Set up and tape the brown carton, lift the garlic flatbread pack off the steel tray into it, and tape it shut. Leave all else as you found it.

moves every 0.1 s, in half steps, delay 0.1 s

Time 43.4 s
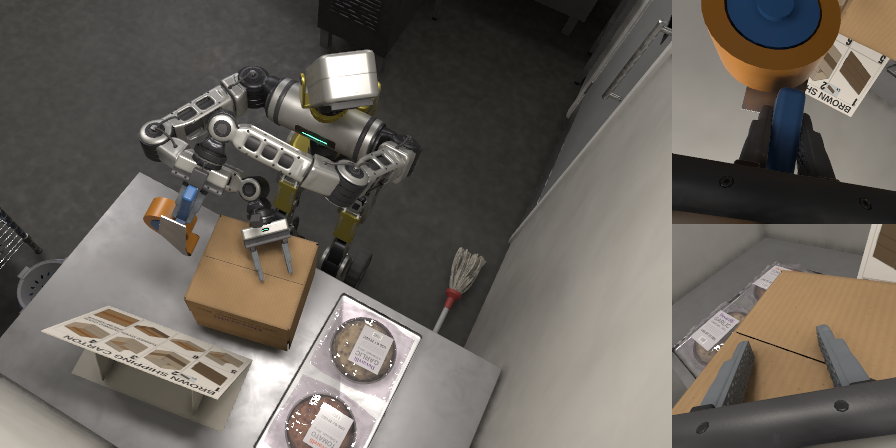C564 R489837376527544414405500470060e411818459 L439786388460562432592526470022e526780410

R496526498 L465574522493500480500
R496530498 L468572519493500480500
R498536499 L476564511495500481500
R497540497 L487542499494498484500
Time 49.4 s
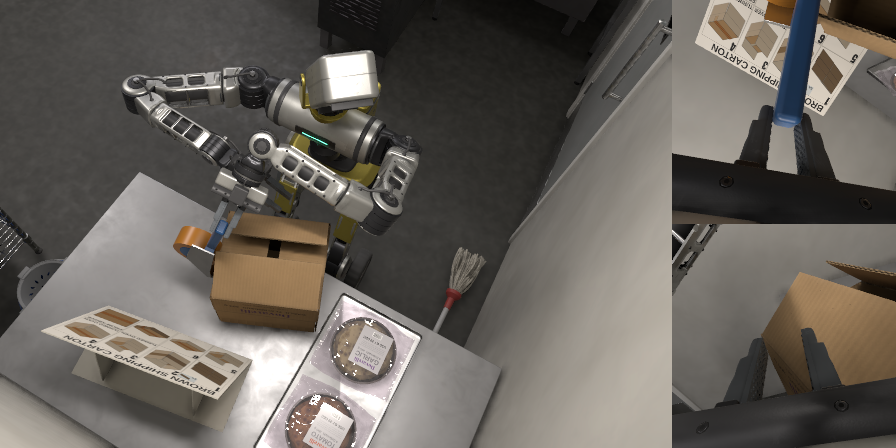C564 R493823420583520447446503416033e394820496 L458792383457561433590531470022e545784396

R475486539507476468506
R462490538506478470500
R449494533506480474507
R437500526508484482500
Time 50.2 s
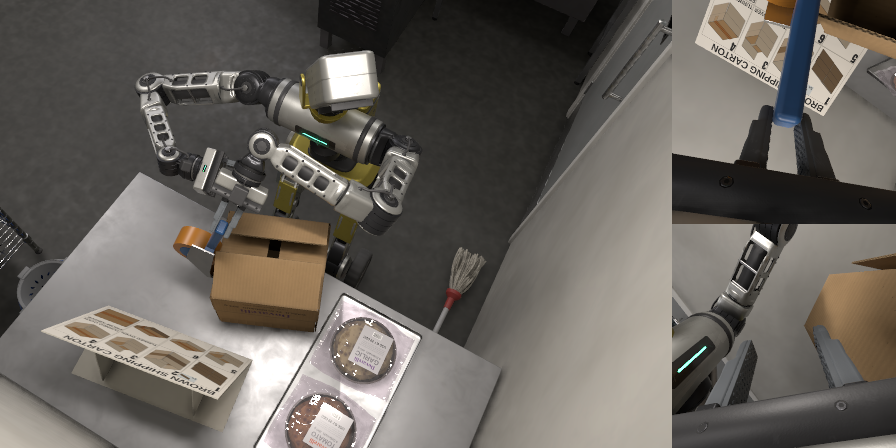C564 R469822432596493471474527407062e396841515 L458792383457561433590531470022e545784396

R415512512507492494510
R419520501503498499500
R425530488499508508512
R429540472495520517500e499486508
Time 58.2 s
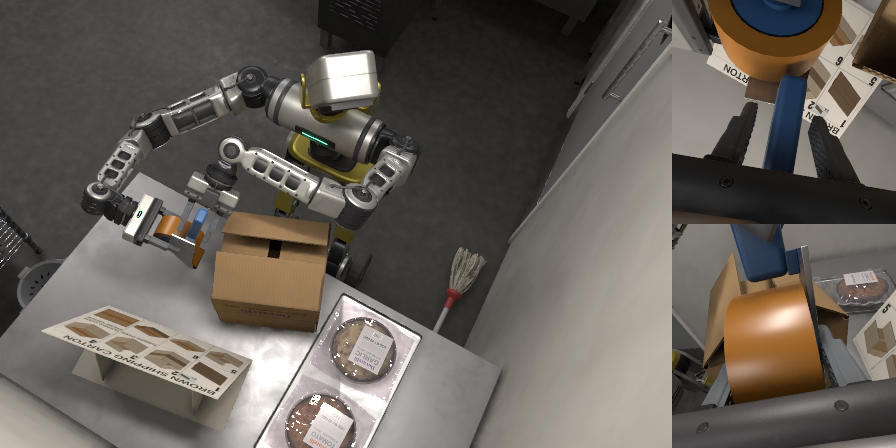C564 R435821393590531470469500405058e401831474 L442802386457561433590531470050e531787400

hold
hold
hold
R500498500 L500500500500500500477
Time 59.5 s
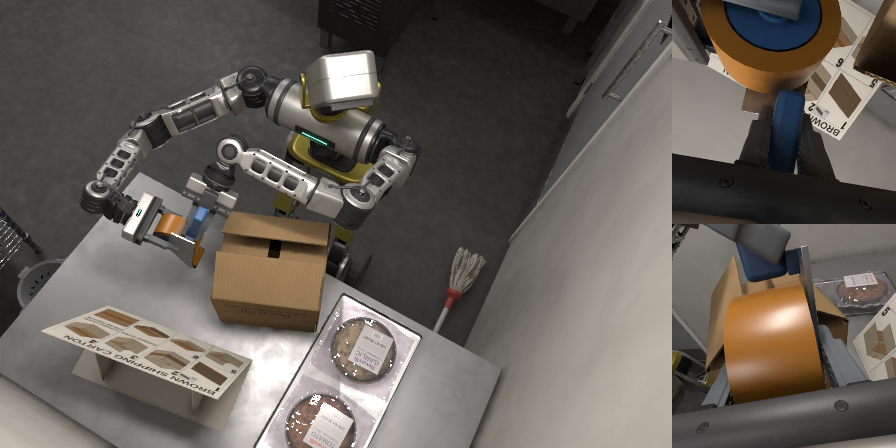C564 R435820393590531470469499405058e401830474 L441803386457561433590531470022e531788400

R500500500500500500510 L499500502500500500490
R500500500500500500509
L500496500
hold
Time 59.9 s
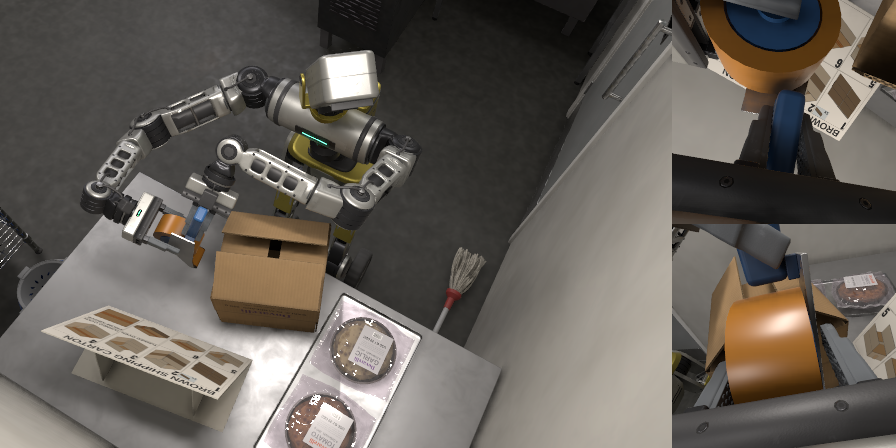C564 R435820393590531470469499405067e401830474 L441804386458561433591530470022e530788400

R492498503500500500537
R480494507
R464488513
R449482518
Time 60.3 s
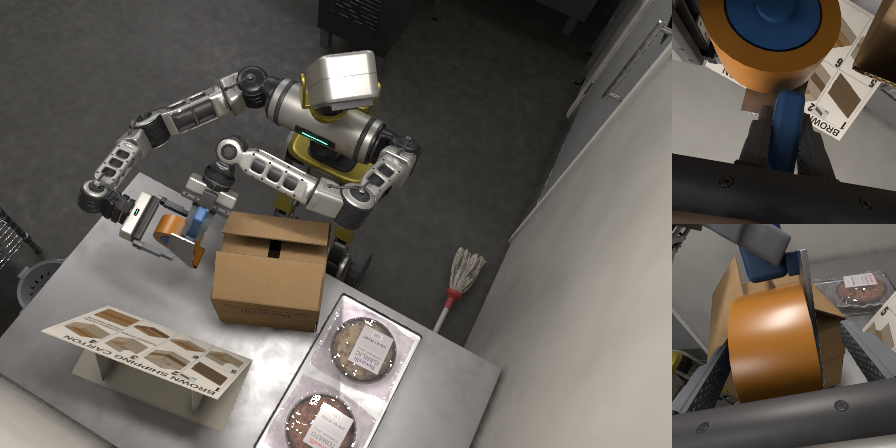C564 R433819393590530470469499405104e401830474 L441803386458561433591530470022e530788401

R444480520
R452482517 L502494501
R464488519 L502472501
R478490526502502501500 L504436500
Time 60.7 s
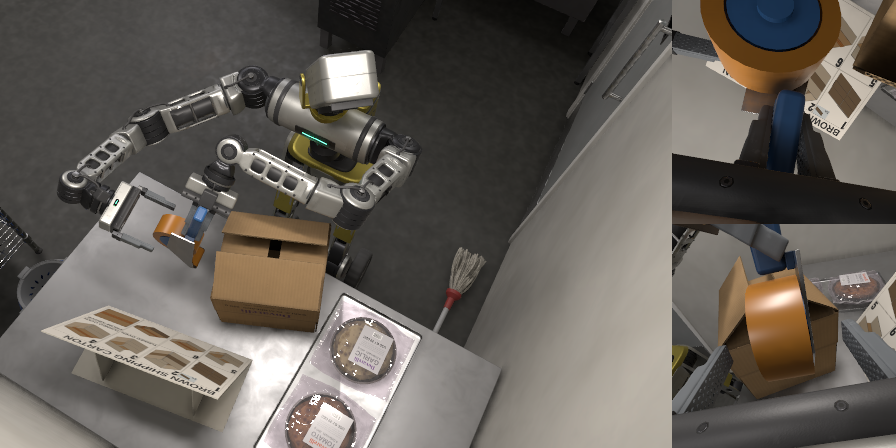C564 R422816397590530470469499405104e401825474 L441803386458561433591530470022e530788401

R496490540501504503503 L506412500
R518494555501506503500 L510404502
R536498569503508503500 L519408497499496502500
R550498577503508503500 L532414492499490502500
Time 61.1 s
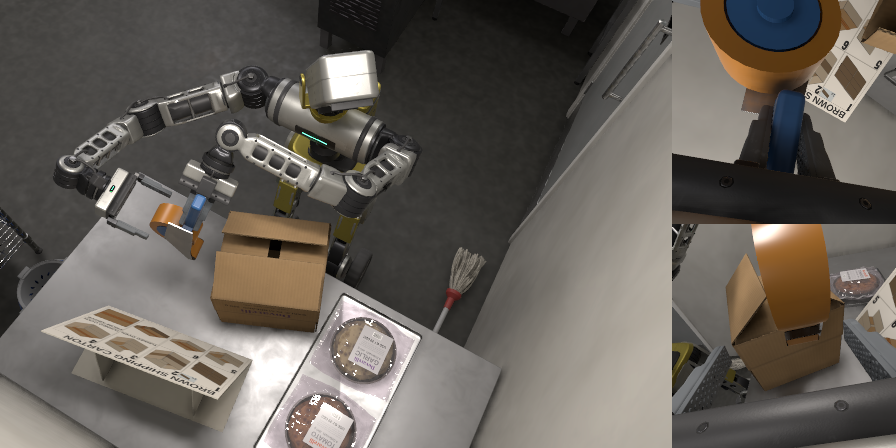C564 R421814405589532468466500406107e397827483 L442787386458562433591530471022e530780406

R558498574503510503503e483500601 L544418488500486500500
R562498563502510505500 L552420485498482499500
R571498547502510505500 L556424485498482499500
R580496527505510504500 L556424485498482499500
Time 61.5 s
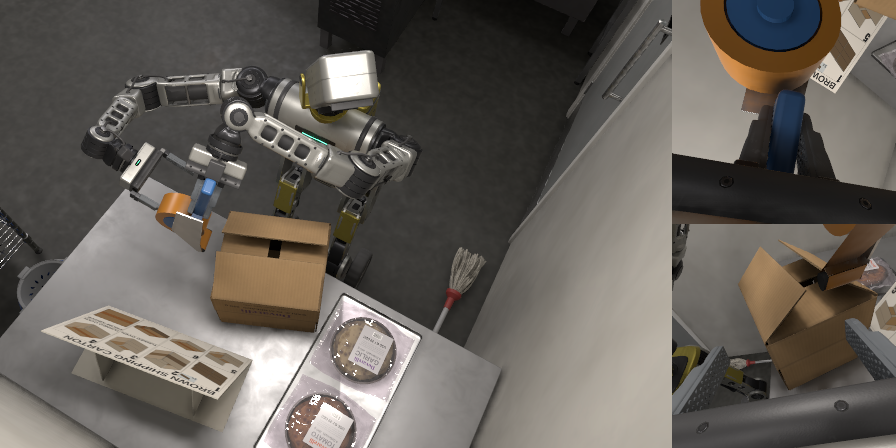C564 R433813421585536462459500409110e393828505 L451768383466562429594529480022e531772413

R587494510505510504500 L545442486500486500500
R591494499502510505500 L520472493
R592496489502512505500
R590496482504512506500
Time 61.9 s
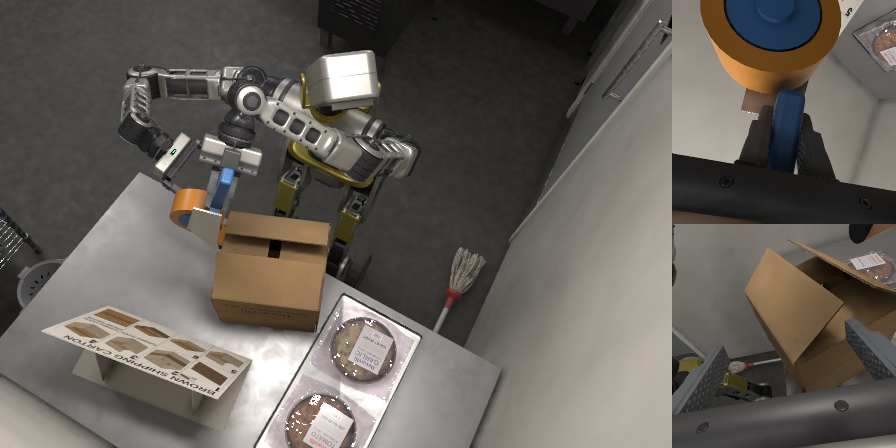C564 R452813424580541456452501413110e393826510 L461757381473562427595527489022e532767419

R587496474502510505500
R581498462503508503500
R572500452503508503500
R565500443501508503500
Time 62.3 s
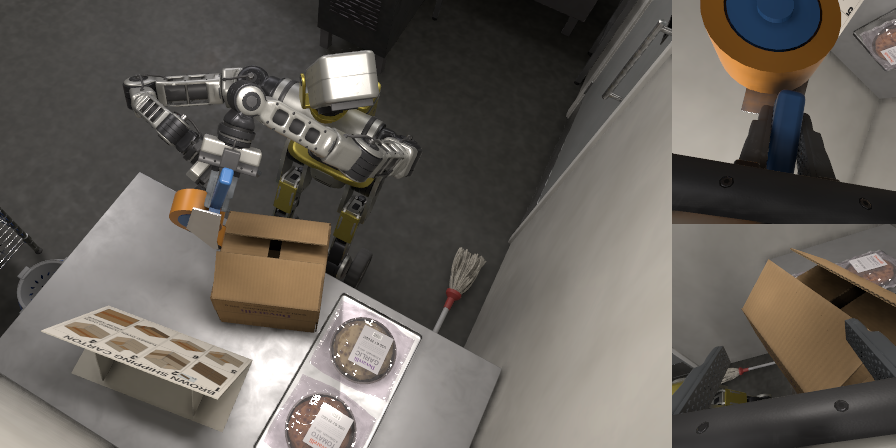C564 R471812419575545451445501417110e394823497 L460757381473562426595527489022e532767419

R561502437501506503500e520476422 L501498503
R560504434501506503500e526472422
R559504432501506503500
R559504432501506503500
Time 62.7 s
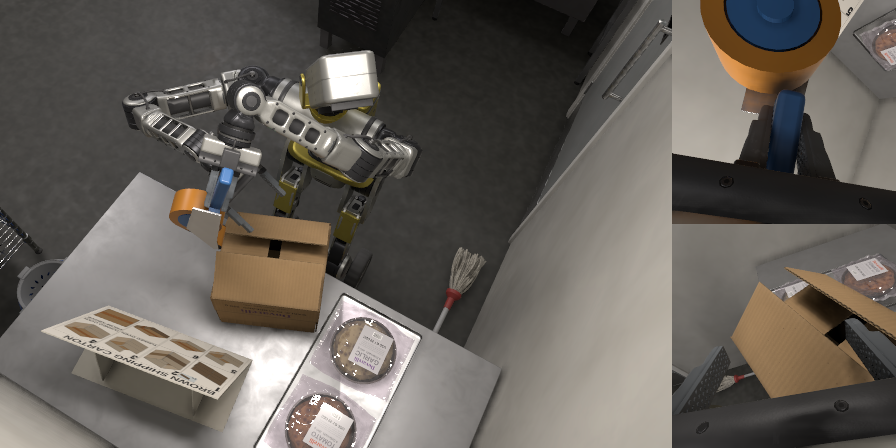C564 R485813405571547448441501419110e399818479 L460757381473562426595527489022e532767419

R561504432500508504500
R560504434500508504500
R545504450501506503500
R520502474
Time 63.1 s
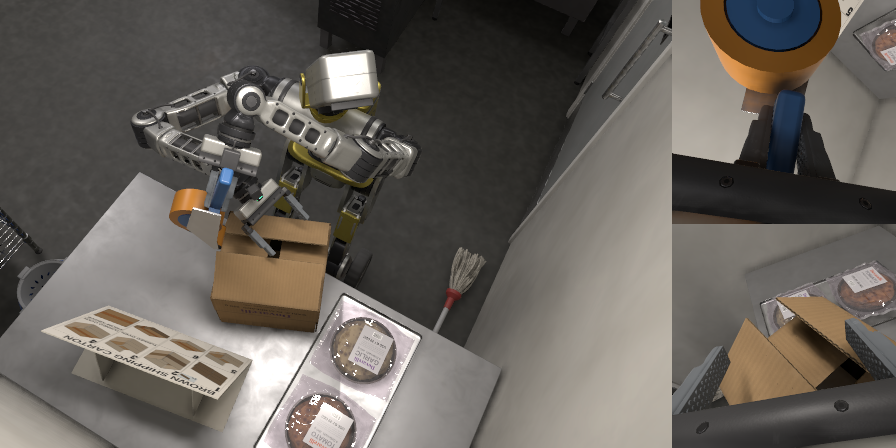C564 R498814391568550445437500422110e408813463 L460757381473562426595527489022e532767419

hold
hold
L500498500499498502500
hold
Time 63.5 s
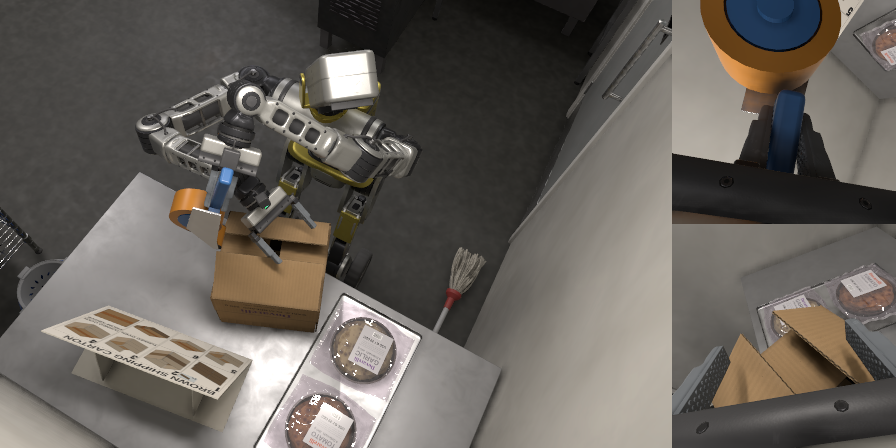C564 R501814388567550445436500423110e411812460 L460757381473562426595527489022e532767419

hold
hold
R500518500500506500496
R500536500498514499491
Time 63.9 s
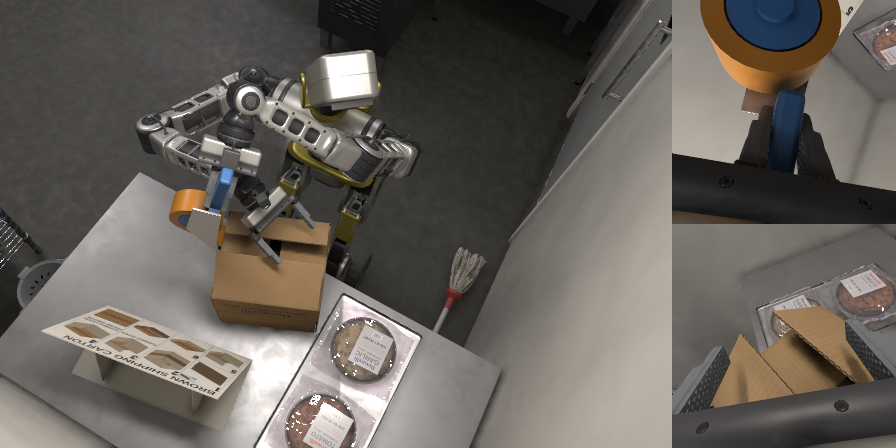C564 R501814388566550444436500424110e411812460 L460757381474562426596528489022e532767419

R500540500498516499500
R502540501499516497484
R502540501499518497500
R499540502498520499472
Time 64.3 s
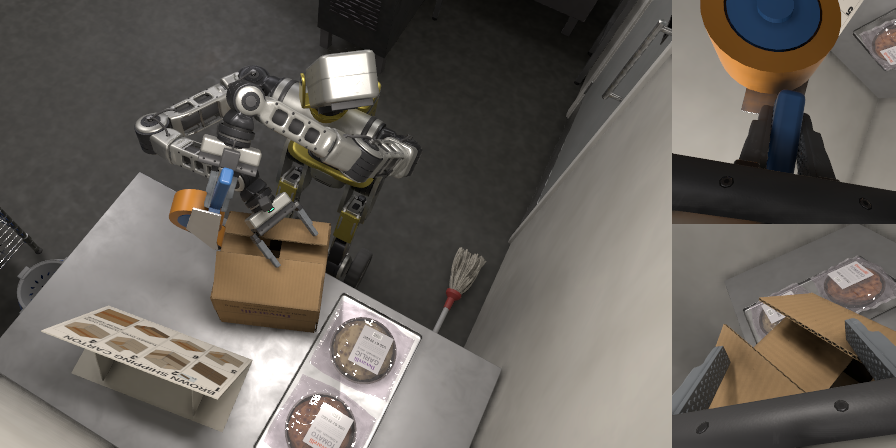C564 R501823388559548436427500432099e410814461 L460757381474562426596528489022e532767419

R499538502498522499500e504508495
R500536500500522500491
R501532498500520500500
R500528500499518497493
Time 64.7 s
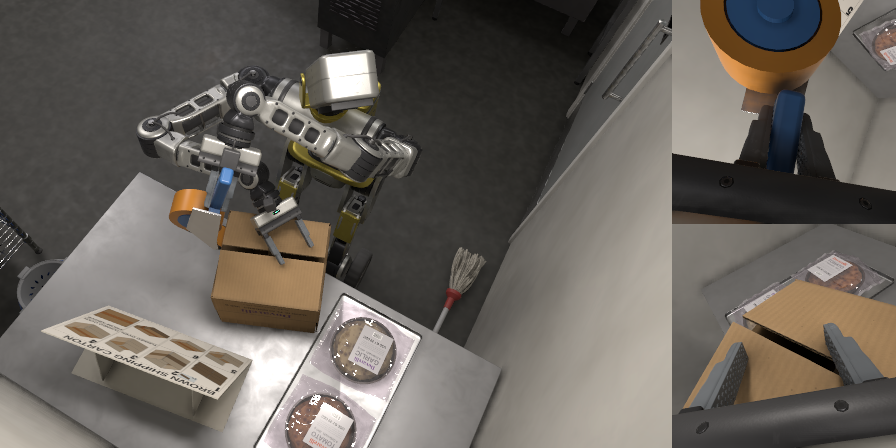C564 R501831388549547426417499445073e410816460 L460757381474562426596528489022e532767419

R500524500500514500500 L497500501
R500522500500512500494 L495502502499502502500
R500520500500510500500 L493506501
R500518500500506500500 L492508503500502500500
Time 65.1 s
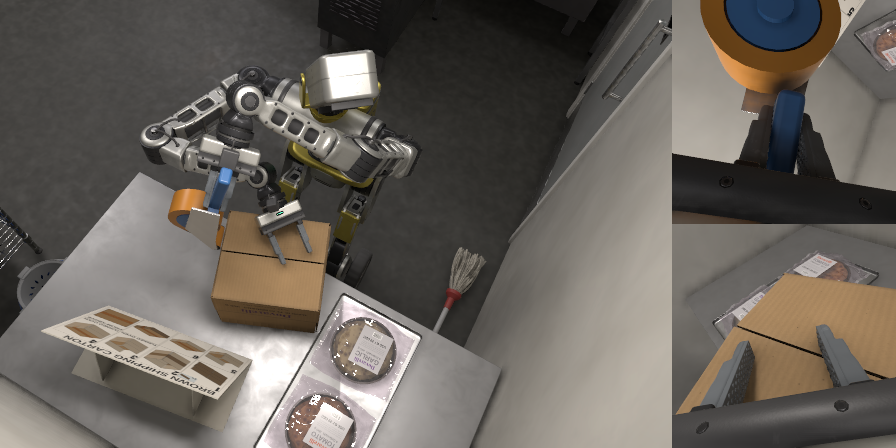C564 R501835388541545421411500454060e412820458 L459758381473562426595528488022e532767419

R498512499502504501500 L490510504500504500500
R497508497 L487514505
R496506494502502501500 L485516505501504503500
R492506492502504501500 L481518505501504503500
